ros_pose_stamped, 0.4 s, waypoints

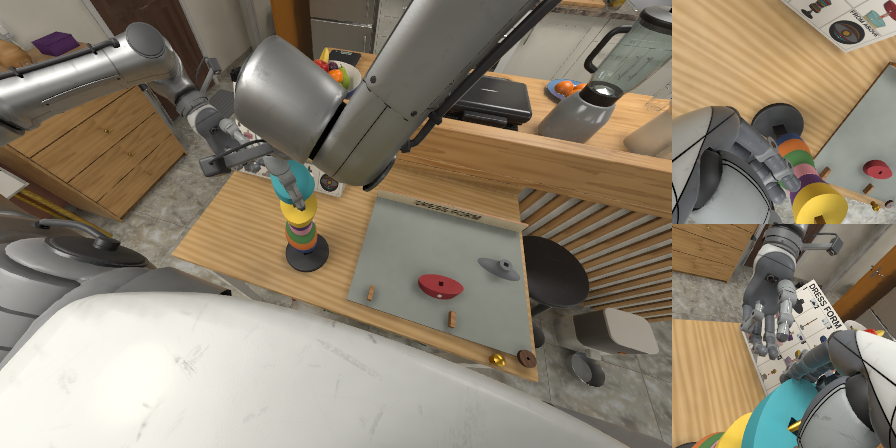R 363 204 335, 2 -2 -100, 74 67 0, 104, tips 8 -12 132, 25 106 136, 7 109 136, -11 106 131. L 431 315 300, -35 -93 -10, -7 -8 99, 27, tips 14 -24 135, 25 -68 137, 7 -66 137, -11 -43 72. Base. Camera 119 25 656, 49 16 -86, 31 -95 0
right_pose: {position: {x: 0.3634, y: 0.2045, z: 0.3355}, orientation: {x: 0.407, y: 0.913, z: -0.005, w: 0.012}}
right_gripper: {position: 0.1037}
right_thumb: {thumb_x: 0.0085, thumb_y: -0.0124, thumb_z: 0.1318}
right_index: {index_x: 0.0252, index_y: 0.1059, index_z: 0.1363}
right_middle: {middle_x: 0.0067, middle_y: 0.1093, middle_z: 0.1356}
right_ring: {ring_x: -0.0107, ring_y: 0.1059, ring_z: 0.1313}
left_pose: {position: {x: 0.4310, y: 0.3145, z: 0.2999}, orientation: {x: 0.728, y: -0.145, z: -0.105, w: 0.662}}
left_gripper: {position: 0.0268}
left_thumb: {thumb_x: 0.0141, thumb_y: -0.0238, thumb_z: 0.1347}
left_index: {index_x: 0.0249, index_y: -0.0676, index_z: 0.1366}
left_middle: {middle_x: 0.0065, middle_y: -0.0661, middle_z: 0.1367}
left_ring: {ring_x: -0.0107, ring_y: -0.0434, ring_z: 0.0716}
base: {forward: 0.0000, left: 0.0000, turn_left: 0.000}

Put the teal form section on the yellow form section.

right_pose: {position: {x: 0.3635, y: 0.2047, z: 0.3056}, orientation: {x: 0.406, y: 0.914, z: -0.005, w: 0.012}}
right_gripper: {position: 0.0888}
right_thumb: {thumb_x: 0.0035, thumb_y: -0.0013, thumb_z: 0.1338}
right_index: {index_x: 0.0247, index_y: 0.1025, index_z: 0.1371}
right_middle: {middle_x: 0.0069, middle_y: 0.1058, middle_z: 0.1363}
right_ring: {ring_x: -0.0097, ring_y: 0.1027, ring_z: 0.1317}
left_pose: {position: {x: 0.4314, y: 0.3143, z: 0.2998}, orientation: {x: 0.728, y: -0.145, z: -0.106, w: 0.662}}
left_gripper: {position: 0.0269}
left_thumb: {thumb_x: 0.0138, thumb_y: -0.0240, thumb_z: 0.1347}
left_index: {index_x: 0.0249, index_y: -0.0671, index_z: 0.1366}
left_middle: {middle_x: 0.0065, middle_y: -0.0659, middle_z: 0.1366}
left_ring: {ring_x: -0.0112, ring_y: -0.0434, ring_z: 0.0715}
